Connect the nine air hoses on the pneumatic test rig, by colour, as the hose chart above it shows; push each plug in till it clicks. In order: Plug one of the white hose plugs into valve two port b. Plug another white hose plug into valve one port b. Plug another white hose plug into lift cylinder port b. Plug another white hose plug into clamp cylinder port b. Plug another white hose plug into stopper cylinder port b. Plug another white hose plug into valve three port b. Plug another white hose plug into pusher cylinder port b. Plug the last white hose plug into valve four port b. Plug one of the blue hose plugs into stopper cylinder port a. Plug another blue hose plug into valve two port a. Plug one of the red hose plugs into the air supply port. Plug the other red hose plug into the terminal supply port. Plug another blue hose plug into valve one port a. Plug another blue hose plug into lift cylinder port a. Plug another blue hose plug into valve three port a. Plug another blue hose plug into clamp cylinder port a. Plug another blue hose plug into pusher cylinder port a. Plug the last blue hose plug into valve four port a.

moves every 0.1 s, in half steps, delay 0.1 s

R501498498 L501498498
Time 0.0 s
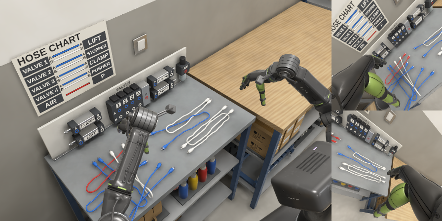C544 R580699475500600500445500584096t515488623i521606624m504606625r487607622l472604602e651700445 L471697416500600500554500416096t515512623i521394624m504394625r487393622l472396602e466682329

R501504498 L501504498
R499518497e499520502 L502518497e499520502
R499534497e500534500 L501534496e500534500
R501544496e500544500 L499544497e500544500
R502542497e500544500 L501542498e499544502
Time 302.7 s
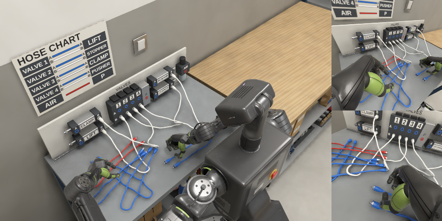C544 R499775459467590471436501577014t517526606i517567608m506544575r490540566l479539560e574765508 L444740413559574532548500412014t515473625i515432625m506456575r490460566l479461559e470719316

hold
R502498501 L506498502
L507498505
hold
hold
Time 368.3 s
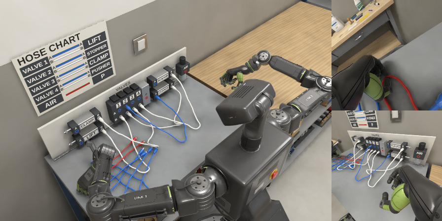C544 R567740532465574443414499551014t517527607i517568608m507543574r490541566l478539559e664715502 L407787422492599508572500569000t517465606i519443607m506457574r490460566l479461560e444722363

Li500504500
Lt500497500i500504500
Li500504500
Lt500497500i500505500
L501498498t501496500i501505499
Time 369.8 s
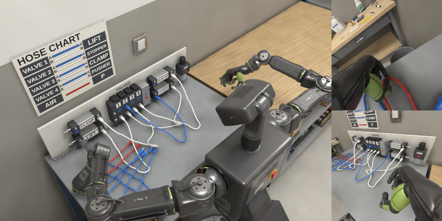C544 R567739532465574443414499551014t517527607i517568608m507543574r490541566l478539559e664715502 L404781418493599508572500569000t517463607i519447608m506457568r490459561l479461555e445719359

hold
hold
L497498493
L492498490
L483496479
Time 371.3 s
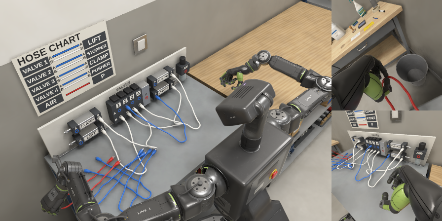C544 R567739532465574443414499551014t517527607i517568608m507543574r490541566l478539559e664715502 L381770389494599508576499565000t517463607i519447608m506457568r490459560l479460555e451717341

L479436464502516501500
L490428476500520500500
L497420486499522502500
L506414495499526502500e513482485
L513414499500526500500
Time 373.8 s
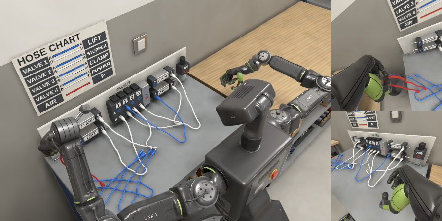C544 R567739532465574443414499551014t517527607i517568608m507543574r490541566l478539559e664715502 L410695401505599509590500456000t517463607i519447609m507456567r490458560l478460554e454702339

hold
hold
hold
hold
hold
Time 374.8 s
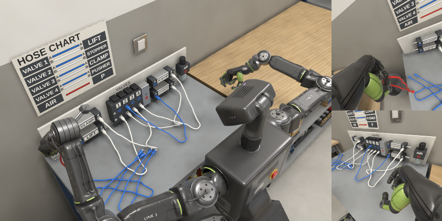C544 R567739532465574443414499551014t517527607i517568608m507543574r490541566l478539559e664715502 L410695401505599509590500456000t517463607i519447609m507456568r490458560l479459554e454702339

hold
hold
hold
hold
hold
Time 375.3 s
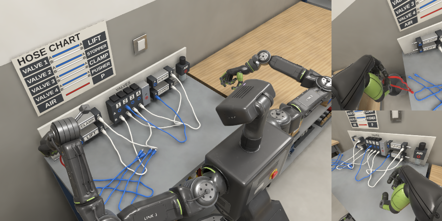C544 R567739532465574443414499551014t517527607i517568608m507543574r490541566l478539559e664715502 L410695401505599510590500456000t517463607i519447609m507456568r490458560l479459554e454702339

hold
hold
hold
hold
hold
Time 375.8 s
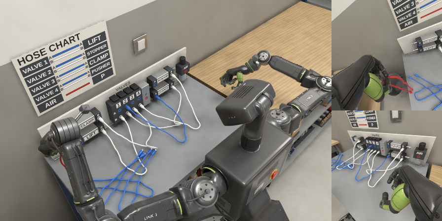C544 R567739532465574443414499551014t517527607i517568608m507543574r490541566l478539559e664715502 L410695401505599510590500456000t517463607i519447609m507456568r490458560l479459554e454702339

hold
hold
hold
hold
hold
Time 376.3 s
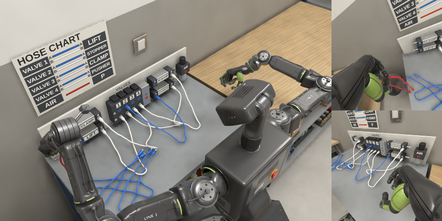C544 R567739532465574443414499551014t517527607i517568608m507543574r490541566l478539559e664715502 L410695401505599510590500456000t517463607i519447609m507456568r490458560l479459554e454702339

hold
hold
hold
hold
hold
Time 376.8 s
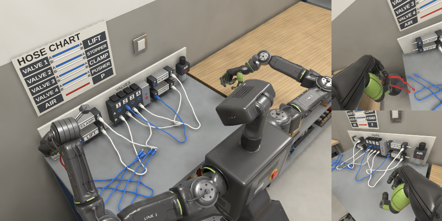C544 R567739532465574443414499551014t517527607i517568608m507543574r490541566l478539559e664715502 L410695401505599509590500456000t517463607i519447609m507456568r490458560l479459554e454702339

hold
hold
L504498501500504500500
L511498502500506500500
L523498506500512500500
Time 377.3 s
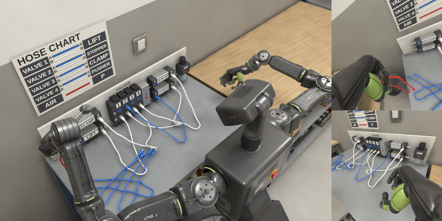C544 R567739532465574443414499551014t517527607i517568608m507543574r490541566l478539559e664715502 L411695401505599509589500454000t517463607i519447609m507456568r490458560l479459554e454702339

L535498509499520502500
L549496514499528502500
L562496519499536502500
L575496525499544502500
L581496527499548502500
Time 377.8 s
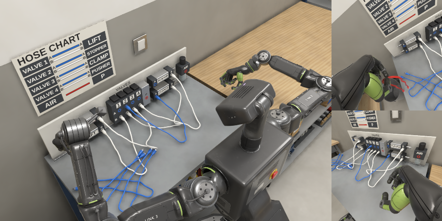C544 R567739532465574443414499551014t517527607i517568608m507543574r490541566l478539559e664715502 L426695406506600507572501430000t517463607i519447609m507456568r490458560l479459554e455703338

L586498527499550502500
L589498529499552502500
L589498529499552502500e499492504
L586496530498550499500t501495497i501505497m500500499r500500499l500500499e498486511
L586496534498550499500m500500498
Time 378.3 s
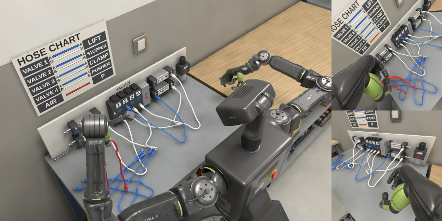C544 R567739532465574443414499551014t517527607i517568608m507543574r490541566l478539559e664715502 L449694414505600502532500405000t517463607i519447609m507456567r490458560l479459554e454701339

L582498539500552500500r500500498
L580502543500550500500m500500498l500499499
L578504546500548500500
L575504549501548498500
L574506551501548498500e487482551
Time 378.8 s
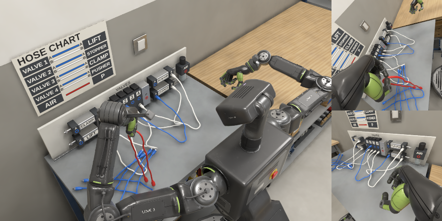C544 R567739532465574443414499551014t517527607i517568608m507543574r490541566l478539559e664715502 L471695426505600499485500401000t518463607i519447609m507456565r490458558l478459553e450697349

L574506551501546498500r500499499e488480557
L573508553500546500500e489480565
L570512553500542500500t500495498
L570514553501538498500t500496498i501504498
L568516554501530498500m500500501r500501501l501501500
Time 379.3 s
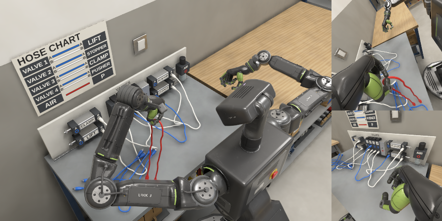C544 R567740532465574443414499551014t517527607i517568608m507543574r490541566l478539559e664715502 L491698442504600497447499415000t518463607i519447609m507456565r490457557l478458553e448692368

L562522555501522498500m500500502r500501502l501501501
L558526557501514498500e504490566
L556530560501508498500m500500502l500500502e507488563
L556532560r500500501l500500501
L549530556
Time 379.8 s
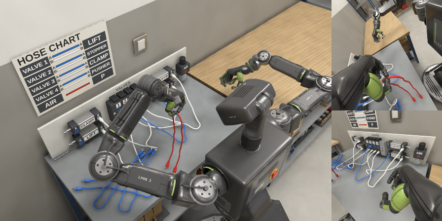C544 R567740532465574443414499551014t517527607i517568608m507543574r490541566l478539559e664715502 L507706459504600496436500423000t518463607i519447609m507456567r490458560l479459554e449690387

L531518533
R499498497501500498500
Lm500500499r500500499
R499496494
Lm499500500r499500500
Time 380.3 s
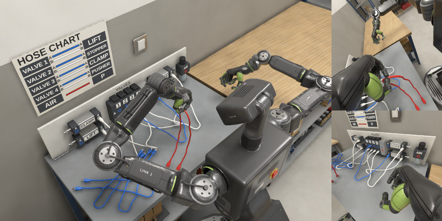C544 R567740532466575443414499551014t517527607i517568608m507543574r490541566l478539559e664715502 L511709463505600497436500423000t518463607i519447609m507456567r490458559l479459554e450690392

Lm500500501
L513506513
L535520541r500500501
L550534558e524492565
L553540561
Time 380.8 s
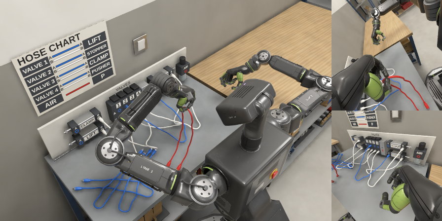C544 R568740532466575443414499551014t517527607i517568608m507543574r490541566l478539559e664715502 L518713471505600496436500423000t518463607i519447609m507456568r490458560l478459554e452689401

L551542557
L549546553
L547552552r500500499
L544556549m500500499l500500499e532510556
L543558547t500495497i501505497m500500498r500500498
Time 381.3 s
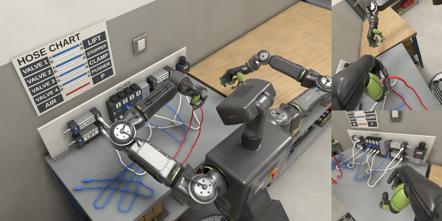C544 R567740532466575443414500551014t517527607i517568608m507543574r490541566l478539559e664715502 L531727487504600496436500423000t518463607i519447609m507456568r490458560l478459554e460691417

L542560545l500500498
L537564542m500499498r500499498
L534570538l501499499
L531572536
L529574532e529530539
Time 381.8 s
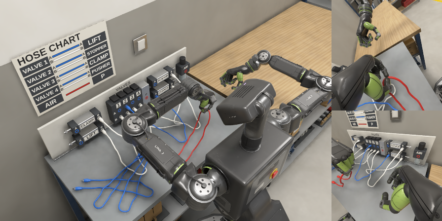C544 R568740532466575443414499551014t517527607i517568608m507543574r490541566l478539559e664715502 L541746499504600496436500423000t518463607i520447609m507455565r490458558l479459552e467699430

Re502502501 L526578530
L522578525
L520580521
L516576516e520556524
Re502500501 L511572512e516574519
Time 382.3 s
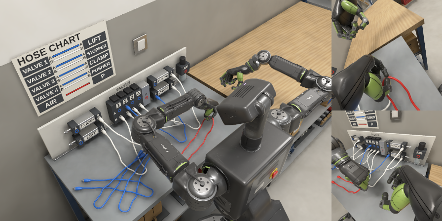C544 R568740532466575443414499551014t517527607i517568608m507543574r490541566l478539559e664715502 L547768507504600496436500423000t518463607i520447609m507455565r490457558l479459552e473712438

L510568510t500495498e513588509
L508558506t500497498i500503498m500501501r500500501l500501501e515582506
L504548505m500501502r500501501e513560502
L503540502r500501502l500501502e512542501
L503528499m500500502e511528502
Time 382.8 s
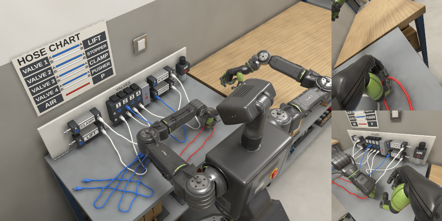C544 R568740532466575443414499551014t517527607i517568608m507543574r490541566l478539559e664715502 L549784509505600496436500423000t518463607i519447608m507456566r490458559l478460553e476730439

L501518498e509524501
L501510498e509522501
L501502498e507518500
L499500497
hold
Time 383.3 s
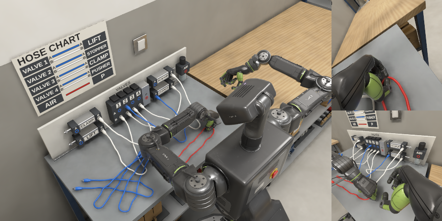C544 R568740532466575443414499551014t517527607i517568608m507543574r490541566l478539559e664715502 L549786509505600497436500423000t518463606i519447608m507456568r490458560l478460554e477735439

Lr500500501
hold
Lt500498499i500501499m500500501l501500501
Lt499507501i499491500m500500502r500500502l500500502
Lt498515502i498484500m499499504r500501505l500500503
Lt498518501i497481500
Lt498517500i497481499m500500502r500501503
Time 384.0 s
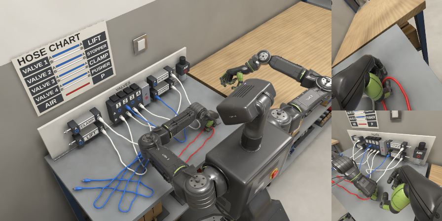C544 R568740532466575443414499551014t517527607i517568608m507543574r490541566l478539559e664715502 L549786509505600497436500423015t516474607i517433608m506455571r490459565l478460557e477735439

Lt499512499m500500502l500500501
Lt499509498i499493499m500501503r500500501
Lt500506499i500499500l500500501
Li500502501
Ll501501501
Lt501503498
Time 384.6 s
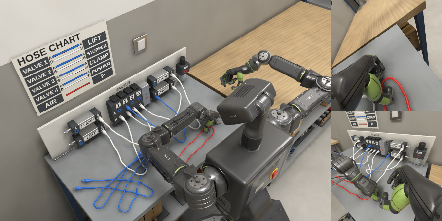C544 R568740532466575443414499551014t517527607i517568608m507543574r490541566l478539559e664715502 L549786509504600497436500423030t515485607i516423608m506456574r490460566l478460559e477735439

Li500501500
L499494497t501502498
L499482497
L499460494t502490499i501505500
L494440491t501489499
L489426488i501505500
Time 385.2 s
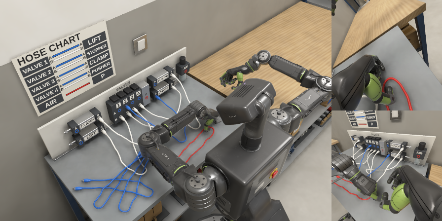C544 R567740532466575443414499551014t517527607i517568608m507543574r490541566l478539559e664715502 L549781509504600497436500423025t517481607i516426608m506456574r490460566l479461559e476731439

L486416485t500499500i500505500
L486422485i500504500
L489442488t500502500e494462501
L494464491t500498500
Lt500498499i501503499m500500499r500500499
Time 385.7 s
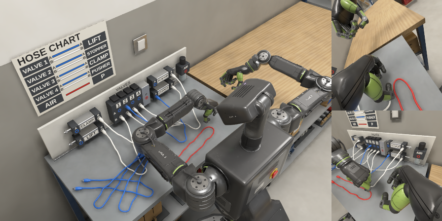C544 R568740532466575443414499551014t517527607i517568608m507543574r490541566l478539559e664715502 L546763506504600497437500423018t517477606i517432608m506456574r490460566l479461559e472722437

L499494497t500497500i500501500m501500500r500500499
Lt500498499i500503499m500500499
Lt500499500i499499500m500500501r500500501
L496498492500498500500i500499500
L489494488498496499500
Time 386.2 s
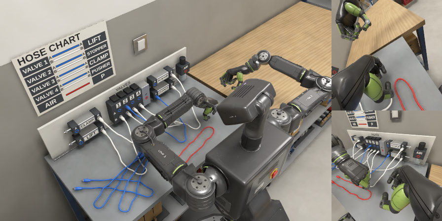C544 R568740532466575443414499551014t517527607i517568608m507543574r490541566l478539559e664715502 L545761506505600497437500422014t517473606i517433607m506456574r490460566l479461559e472721437

R496498492 L472488474498492496500
R489500485 L451482454496484492500
R474506470503500499500 L433480439493478488500r500500499
R456512451505500496500 L422476430492474487500
R439518434505502496500 L414474424492472487500e434494409
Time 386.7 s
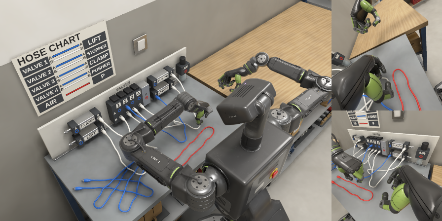C544 R562742526467576444414500551014t517527607i517568608m507543574r490541566l478539559e663715502 L531757493513599494450501413014t517473606i517433607m506456575r490460566l479461559e458722422

R428522424508502496500 L413472421493472485500e438494397
R422526422508500496500 L415472422491474484500e445498389
R416528425508500496500 L415474422491474484500
R414528431508502496500 L415478422493472485500
R409528435508502496500e420508567 L412478420494472484500
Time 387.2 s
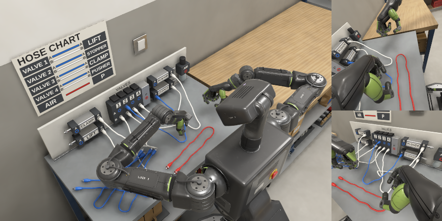C544 R541750507470581450414500551014t517527607i517568608m507543574r490541566l478539559e652718513 L508750472529596494476501403014t517474606i517433607m506456575r490460566l479461559e445722391

R407530441507502497500e404508565 L412480420497474483500
R405532444508502498500 L410480419497472483500
R410534441508502496500 L413482418497472483500
R419532435508502496500 L416480421499472484500
R426534427508502496500 L415484422499472484500
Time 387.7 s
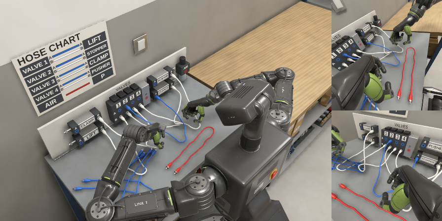C544 R516759490473585455414500552014t517527607i517568608m507543574r490541566l478539559e621722528 L485745450544590502502501400014t517474606i517433607m506456575r490460566l479461559e447722353

R436536417508502496500 L415486422500474483500
R445536411508502496500 L415486422501472484500
R451536408507502497500e371536489 L416486421503472485500
R463538412507502497500e384532481 L416488421503472485500
R478538419507500497500 L416488421504472483500
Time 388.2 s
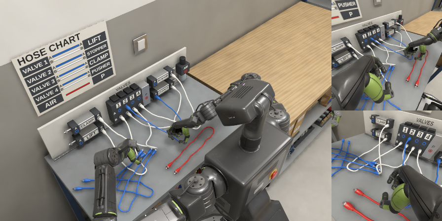C544 R501770466476589461415500553014t517527607i517568608m507543574r490541566l478539559e587731528 L462742429555582518529501404014t517474606i517433607m506456575r490460566l479461559e462716325

R491530438 L423488425503474485500
R500520461 L431490431503476488500e539490461
R504510481 L449494448504482491500
L468494469502488494500
L486496485499494497500
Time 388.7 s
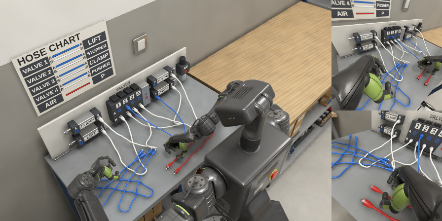C544 R500775456476590463415499553014t517527607i517568608m507543574r490541566l478539559e577737524 L445740413559575532547500412014t517474606i517433607m506456575r490460566l479461559e471712315

L496498495
hold
hold
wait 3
R503498502 L505496503
hold
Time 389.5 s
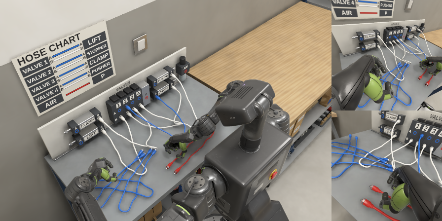C544 R500775456477590463415500552014t517527607i517568608m507543574r490541566l478539559e577737524 L444740413559574532548500412014t517474606i517433607m506456575r490460566l479461559e472712315

hold
L504498501
hold
R503500499501502498500
R497506493498506496500
R491516484495508494500
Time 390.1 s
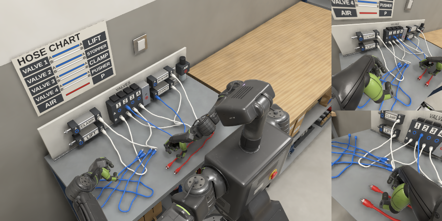C544 R499776456477590463416501554014t517527607i517568608m507543574r490541566l478539559e576737524 L445740413559574532548500412014t517474606i517433607m506456575r490460566l479461559e472712315

R482528473492514487500
R477538470488518482500e445522467
R483536476490516486500e460522473
R492530487495508494500e482518483
R499520494498504499500
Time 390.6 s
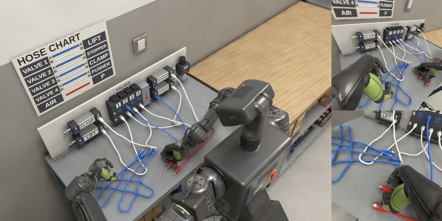C544 R495785450483589458424515563014t517527607i517568608m507543574r490541566l478539559e566743517 L444740413559574532548500412014t517474606i517433607m506456575r490460566l479461559e472712315

R503510499
R504508501
hold
Rt500505500i501495500
Ri500496501
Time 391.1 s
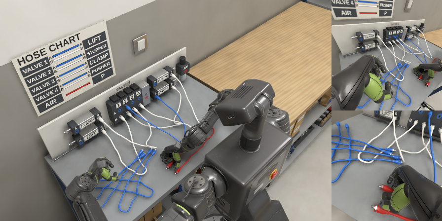C544 R494786450482589458425515564012t517527607i518566607m507543574r490541566l478539559e566744517 L445740413559574532548500412014t517474606i517433607m506456575r490460566l479461559e472712315

Rt500504500i500496501
R504502498t500502500i500496501
Ri500496501
Rt500502500i500496501
Rt500498500i500496501
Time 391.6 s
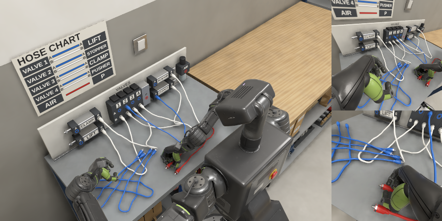C544 R494786450482589459425514564005t518532607i518559608m507543574r490541566l478539559e566744517 L445740413559574532548500412014t517474606i517433607m506456575r490460566l479461559e472712315

Rt501505497i501495498m500500499r500500499
Rt501512494i502490494m500500497r500500497l501501498
Rt502518490i503487490
Rt502516491i503487491m500500497r500500497l501501497
Rt502517492i503484491m500500497r500500497
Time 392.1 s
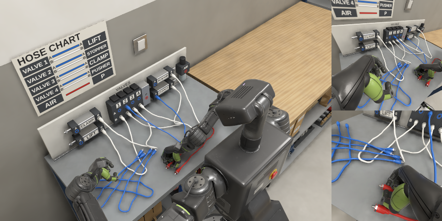C544 R495786450482589459425514564002t518534605i518558607m507543571r490541563l479540557e566744517 L445740413559574532548500412014t517474606i517433607m506456575r490460566l479461559e472712315

Rm500500497l500500498
Rm500500497r500500497l500500498
Ri503484489m500500497l500500498
hold
R503500499m500500497r500501497l500501498
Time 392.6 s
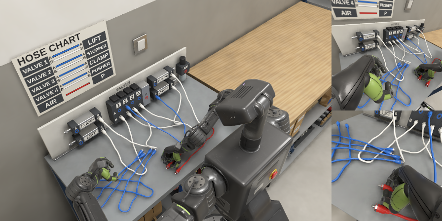C544 R495786449482589459425514564002t518534606i519558608m507544567r490541559l479540554e566744517 L445740413559574532548500412014t517474606i517433607m506456575r490460566l479461559e472712315

R504494501
R504484501
R503470499t502515492i503485490m500501498r500501498l500501498
R503460499t501510495i502489493m500501498
R502464501t501506497i502492495
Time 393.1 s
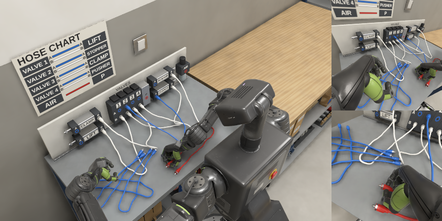C544 R495781449482589458425515564002t518534606i518558608m507544563r490542556l478542551e565742517 L445740413559574532548500412014t517474606i517433607m506456575r490460566l479461559e472712315

R503476499m500501499r499501499
R503486499
Ri501492495
hold
hold
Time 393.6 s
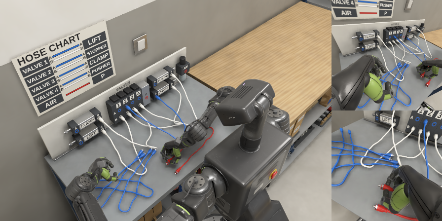C544 R495778449482589458424515564003t518534606i519558608m507545562r490543555l478542551e565740518 L445740413559574532548500412014t517474606i517433607m506456575r490460566l479461559e472712315

hold
R502494508500502500500
R499488519501508503500
R494478537504518505500e503484507
R488470553505528506500e500478507
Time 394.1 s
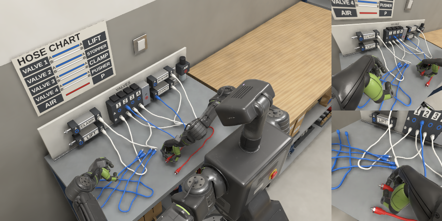C544 R494775454478589461429513569003t518534606i519558608m507545562r490543555l478542551e566738519 L445740413559574532548500412014t517474606i517433607m506456575r490460566l479461559e472712315

R484462566507536507500e498476506
R483458571507538507500e498476506
R484456574508538506500
R485458575508538506500
R492458575508540506500t501507497i501491494
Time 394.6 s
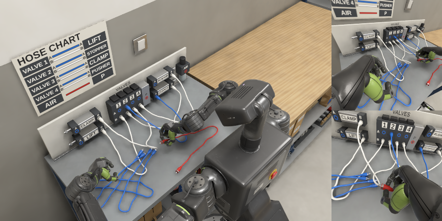C544 R488765474461589477456504590003t518534606i519558608m507545562r490543555l478542551e566732520 L445740413559574532548500412014t517474606i517433607m506456575r490460566l479461559e472712315

R499462579507540505500t501506498i501492495
R506466579503540502500t501507497i501491494e507480507
R515472581502540501500t501507498i502492495e512482508
R519474581502540501500e517464514
R521474582500540500500e517450514
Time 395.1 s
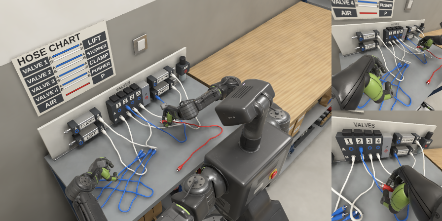C544 R489756497454589497493500600003t518533607i519558608m507545562r490543555l478542551e569726523 L445740413559574532548500412014t517474606i517433607m506456575r490460566l479461559e472712315

R521472582500540500500t501507497e516446511
R521472582501538498500e515452510
R520474584501540498500e513456506
R521474582500540500500e508466503 Le499502502
R521474582500540500500e509462501
